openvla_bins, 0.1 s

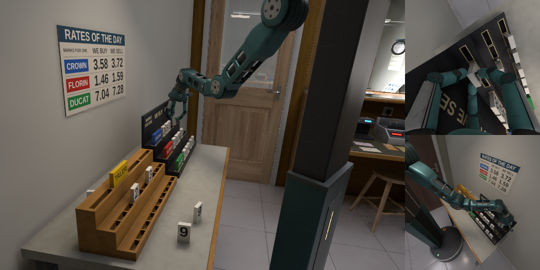R -149 -93 1331, -23 92 33, 34 39 -85, 24, tips 0 -21 152, 18 11 152, -16 9 151. Base. Camera 503, 7 -95 -31

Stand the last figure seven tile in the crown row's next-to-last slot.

129 121 125 128 128 128 61 128 128 128 128 128 128 128 128 128 128 128 128
